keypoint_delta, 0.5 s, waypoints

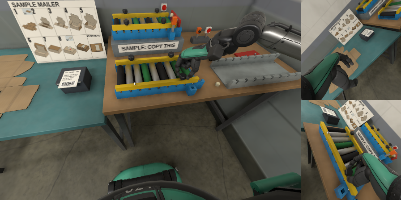R 145 297 340, 0 100 0, -71 0 71, 12, tips 9 28 125, 21 66 126, 7 44 69, -10 42 62, -22 41 56. L -586 180 22, 0 100 1, -2 1 -100, 46, tips 15 -16 124, 24 -78 126, 7 -77 125, -10 -40 66, -22 -39 59. Base. Head -10 45. Camera 1243, 2 82 58, 100 -3 0

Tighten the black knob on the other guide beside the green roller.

R500500500505500495496500504t509495500i494505500m500500500r500500500l500500500 L500500500500500505500500496t500499500i500500500m500500500r500500500l500500499 E499500
